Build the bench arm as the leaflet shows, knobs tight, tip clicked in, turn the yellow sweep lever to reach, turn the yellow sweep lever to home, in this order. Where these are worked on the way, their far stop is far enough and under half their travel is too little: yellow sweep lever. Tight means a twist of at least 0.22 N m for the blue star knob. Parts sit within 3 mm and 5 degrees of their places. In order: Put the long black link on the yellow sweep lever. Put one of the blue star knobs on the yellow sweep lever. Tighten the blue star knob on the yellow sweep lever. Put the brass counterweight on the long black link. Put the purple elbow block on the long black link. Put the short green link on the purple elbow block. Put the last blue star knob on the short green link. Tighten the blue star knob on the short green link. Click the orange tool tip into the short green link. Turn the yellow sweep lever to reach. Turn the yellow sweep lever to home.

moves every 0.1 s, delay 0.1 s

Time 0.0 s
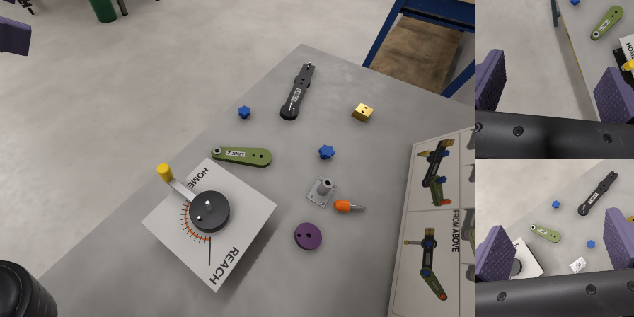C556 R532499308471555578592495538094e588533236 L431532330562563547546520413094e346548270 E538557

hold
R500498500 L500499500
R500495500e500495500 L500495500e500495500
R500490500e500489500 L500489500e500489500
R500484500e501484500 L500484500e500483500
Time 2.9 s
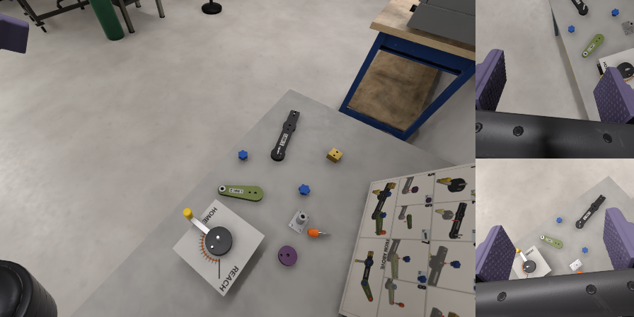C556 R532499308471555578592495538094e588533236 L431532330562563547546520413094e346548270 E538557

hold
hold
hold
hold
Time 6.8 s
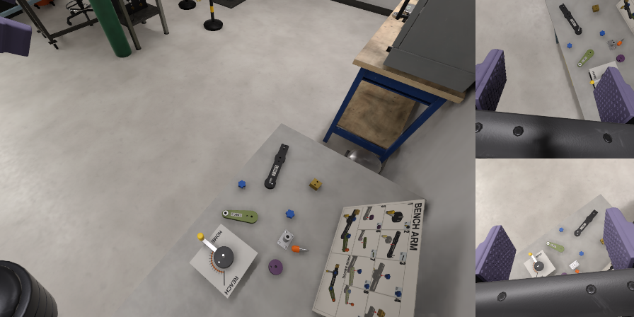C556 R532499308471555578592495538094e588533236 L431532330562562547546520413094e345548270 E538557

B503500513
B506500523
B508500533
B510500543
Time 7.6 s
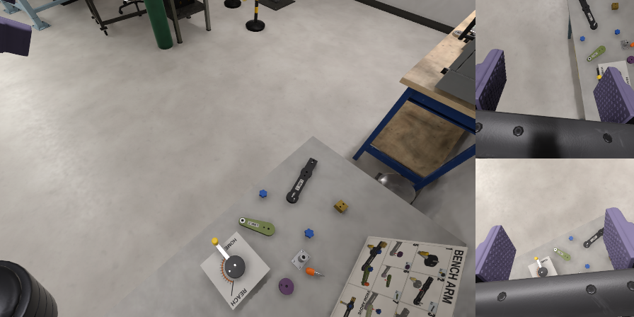C556 R532499308471555578592495538094e588533236 L431532330562562547546520413094e345548270 E538557

B519496576
B520495580
B520493582
B520491583
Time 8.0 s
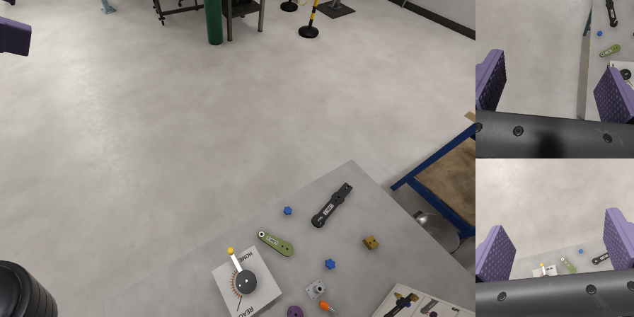C556 R532499308471555578592495538094e588533236 L431532330562562547546520413094e346548270 E538557

B520490584
B520489584
B518488582
B516488577
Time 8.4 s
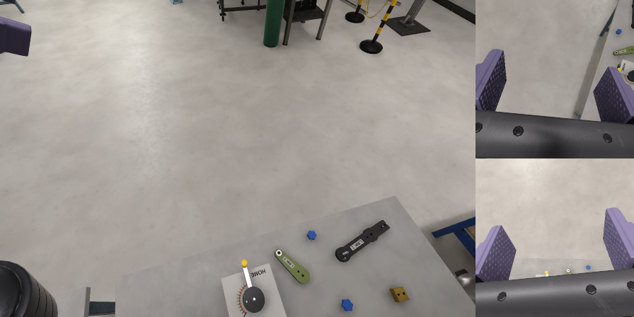C556 R532499308471555578592495538094e588533236 L431532330562562547546520413094e345548270 E538557

B514488573
B513489569
B511489562
B508490554
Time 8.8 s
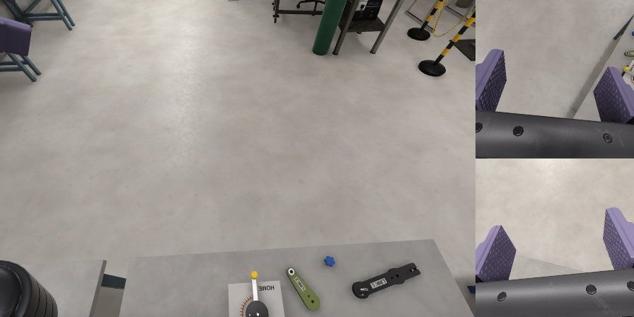C556 R532499308471555578592495538094e588533236 L431532330562562548546520413094e345548270 E538557

B507491546
B506493538
B504494528
B502497518
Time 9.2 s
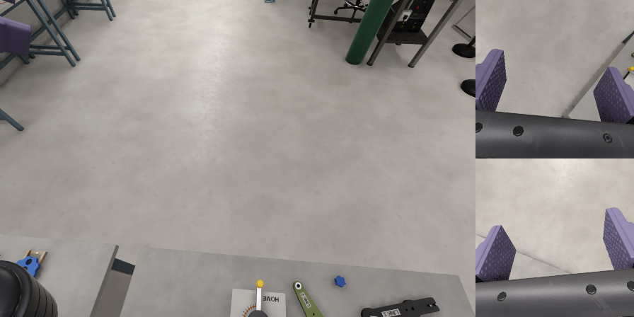C556 R532499308471555578592495538094e588533236 L431532330562562547546520413094e345548270 E538557

B501499509
hold
hold
hold
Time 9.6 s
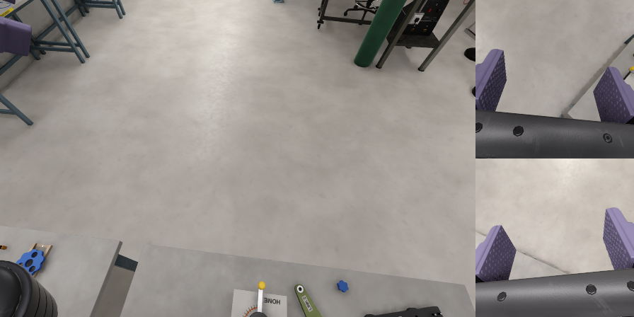C556 R532499308471555578592495538094e588533236 L431532330562562547546520413094e346548270 E538557

hold
hold
E495504
E475518
E449536
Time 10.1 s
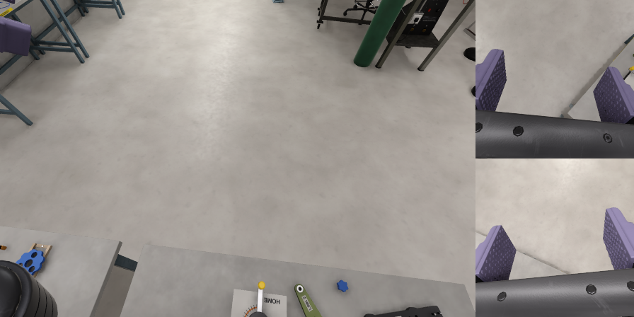C557 R532499309470555578592495539094e588533237 L430532329562562548547520414094e345548269 E537557

E431547
E436544
E458529
hold
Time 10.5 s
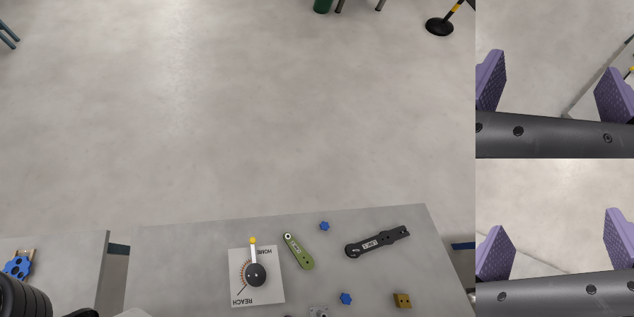C567 R512497318451555568579495561094e585531262 L409530312547562562567520428094e342546232 E523567

hold
hold
hold
hold
hold
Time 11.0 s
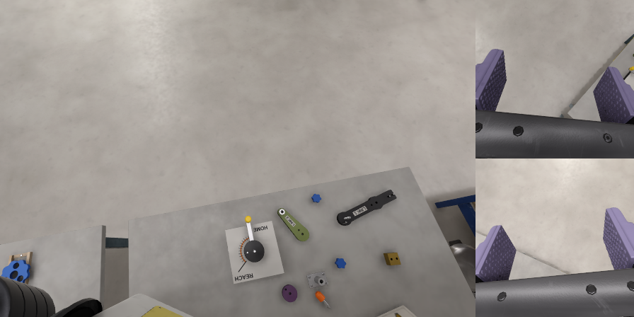C568 R508496319448555566576495564094e583530267 L406529308545562564570520431094e342545226 E520569

R506511498500500500478
R513525496
R521540495499498499500
R526549493498497498500
R529555492497495498500
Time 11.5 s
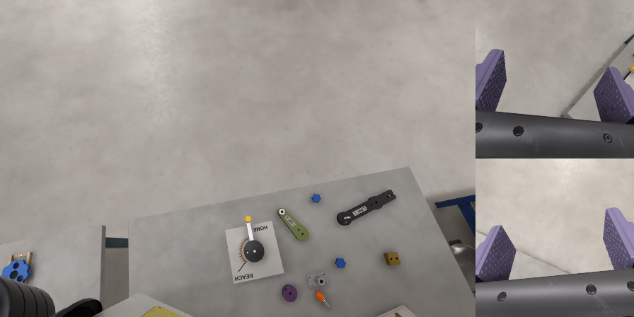C568 R515508317448556565575495565087e594542265 L406529308545563564570520431094e342545226 E520569

R530557491496493497500
R530558491496492496500
R530559491495490495500
R530559490494489494500
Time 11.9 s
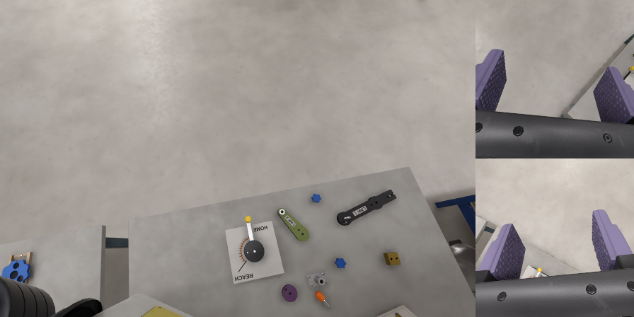C568 R527532313445561557568495573072e607562258 L406529308545563564570520431094e342545226 E520569

R530558490494488493500
R531558490494488493500
R531558490495487493500
R530558490495487492500
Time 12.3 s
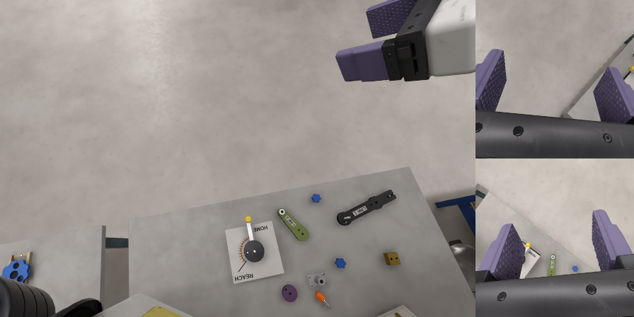C568 R540556309442570542554495584072e616577248 L406529308545563564570520431094e342545226 E520569

R530558490495488492500
R531557491496488492500
R532558490496488492500
R531558490496488492500
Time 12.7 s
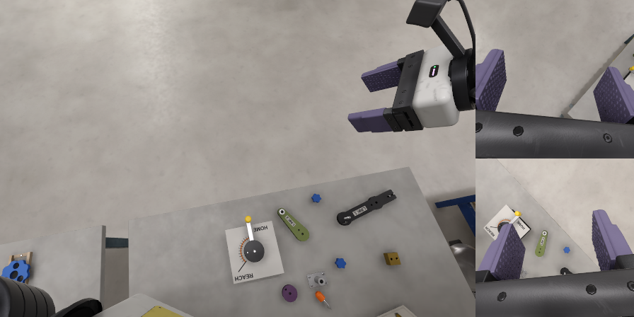C568 R553581305444579527538495593072e622588236 L406529308545563564570520431094e342545226 E520569

R531558490497488491500
R531558491497488491500
R532557491497488491500
R532557491498488491500
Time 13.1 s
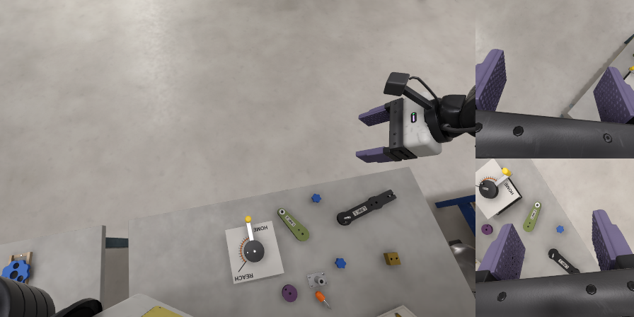C568 R566605301451586513520496598072e625595226 L406529308545563564570520431094e342545226 E520569

R532557491499488491500
R532558490499488491500
R532557491499488491500
R532557491499489491500
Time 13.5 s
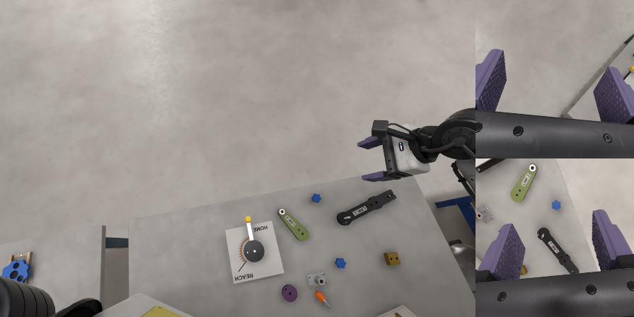C568 R579630296461592504502497600072e626600219 L406529308545563564570520431094e342545226 E520569

R532557491500489491500
R532557491500488491500
R532557492501488491500
R532556492501488491500
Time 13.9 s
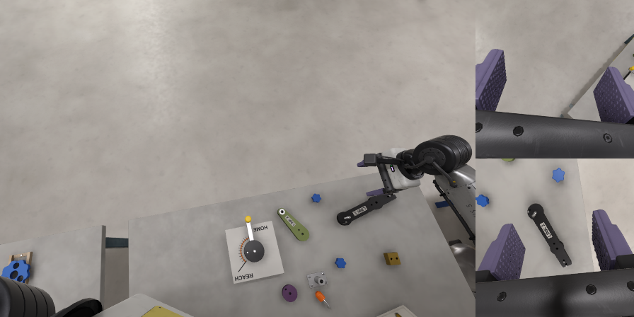C568 R593654293472596497484498599072e625605214 L406529308545563564570520431094e342545226 E520569

R532556492501489491500
R532557493502490492500
R531557493502490493500
R532557492502492494500
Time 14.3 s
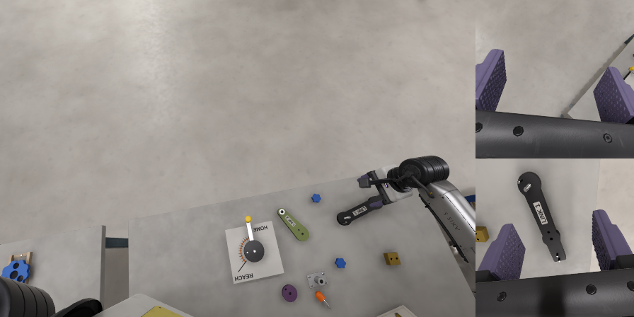C568 R606678289484599495469499595072e622611213 L406529308545563564570520431094e342545226 E520569

R531556493502493495500
R530554493502495496500
R527551494501497497500
R522540495
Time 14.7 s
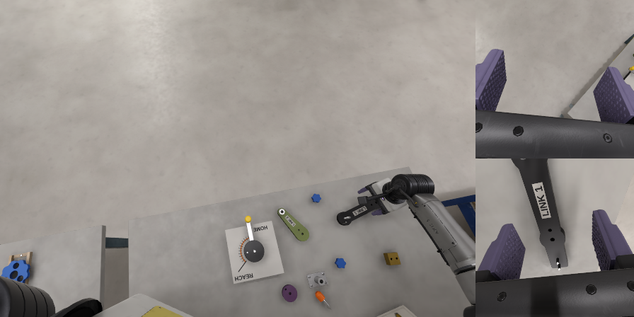C568 R619701286491599496460500591072e617618216 L406529308545563564570520431094e342545226 E520569

R515528497501500499500
R508514499
hold
hold
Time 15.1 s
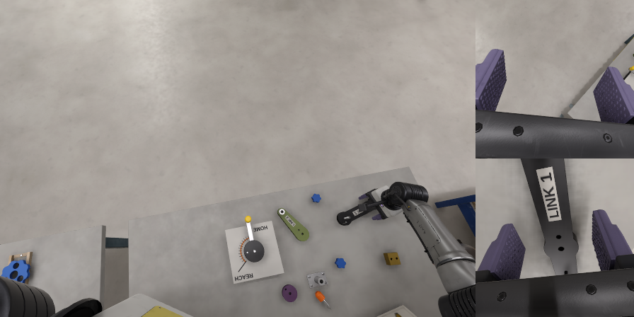C568 R625712284492600496459500591072e613621219 L406529308545563564570520431094e342545226 E520569

hold
R504507501
R507514502
R505521502
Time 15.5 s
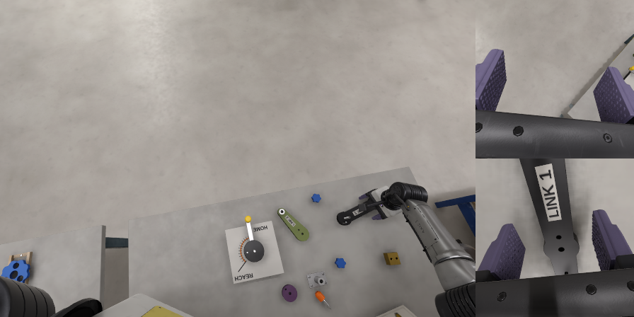C568 R626714285492600497459500591072e611623221 L406529308545563564570520431094e342545226 E520569

R503523502500500500466
R501520501
R500514500
R500507500
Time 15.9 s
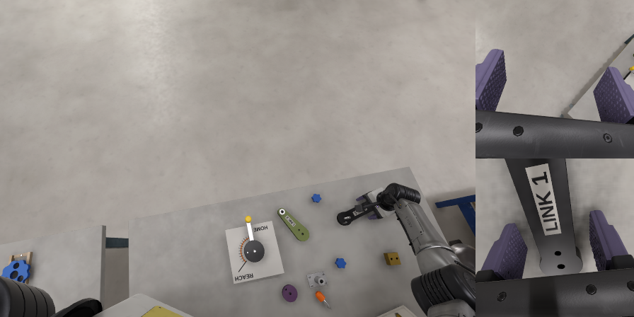C568 R627722285492600497459500591058e604627227 L406529308545563564570520431094e342545226 E520569

hold
hold
R500500500500500500489
hold
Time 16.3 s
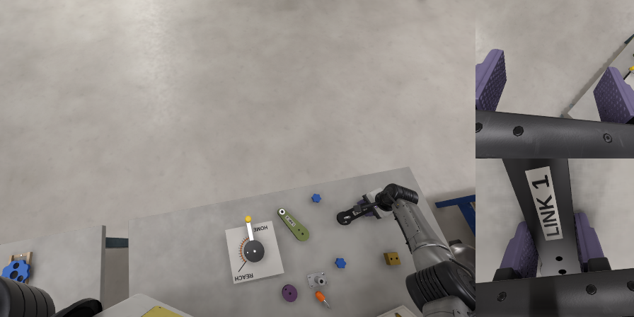C568 R627723285492600497459500591039e604627228 L406529308545563564570520431094e342545226 E520569

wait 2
R500489500
R498479499
R490472498
R477470495500501500500
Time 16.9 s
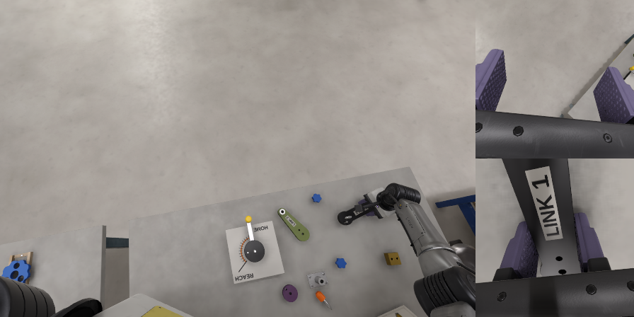C568 R626718285492600497459500591039e610624222 L406529308545562564570520431094e342545226 E520569

R460472492
R449474489500502500500
R443477488500503501500
R441478487500504501500e504501484
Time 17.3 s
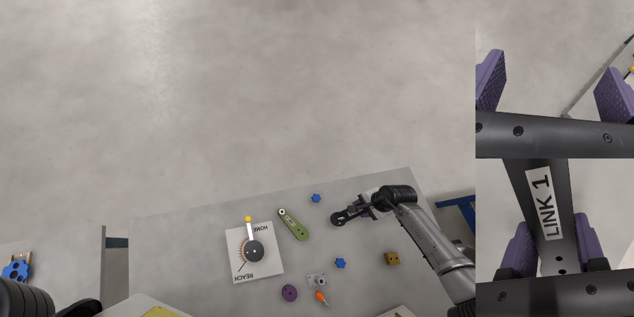C568 R609706281493600497461500592039e617619211 L406529308545562564570520431094e342545226 E520569

R441479488500504501500
R441479488500504501500
R442479488499504501500
R442479488499504500500
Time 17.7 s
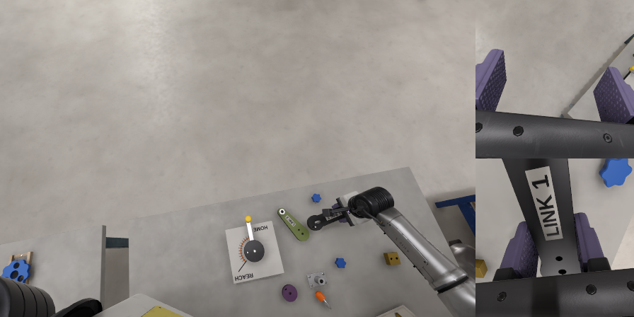C568 R584698276492600498467500594039e617621207 L406529308545562564570520431094e342545226 E520569

R441479488500504500500
R441479488500504501500
R442479488500504501500
R442479488500504500500
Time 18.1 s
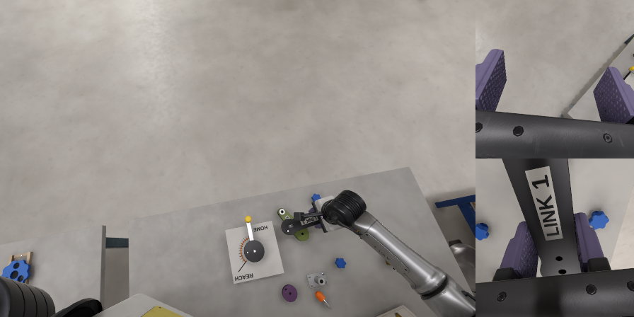C568 R560689271492600498473500596039e612626210 L406529308545563564570520431094e342545226 E520569

R441479488500504500500
R442480488499504500500
R442482488500504501500
R442486488500503501500
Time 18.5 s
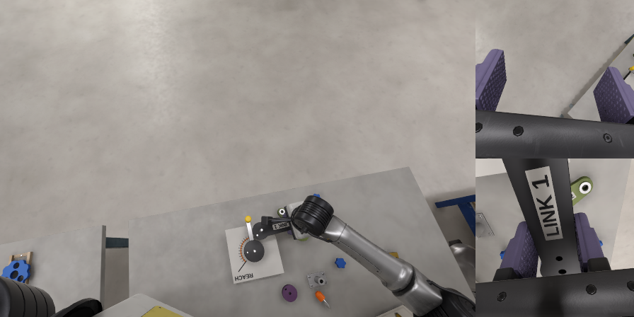C568 R536681266492600498479500598039e602634217 L406529308545563564570520431094e342545226 E520569

R446494488500502500500
R454501491500502500500
R469510494
R484515496e485511497
